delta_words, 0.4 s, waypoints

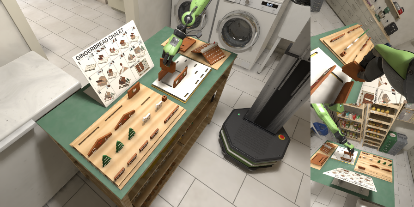R 60 662 796, -25 96 10, -50 -4 -86, 2, tips 15 37 124, 24 53 126, 5 54 125, -10 43 55. Base. Camera 836, -1 78 62, 100 1 0

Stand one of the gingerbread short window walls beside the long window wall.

R down 8 near 8 cw 6 tipleft 1 close 2t503523491i497487495m500491495r500499501 B500500500
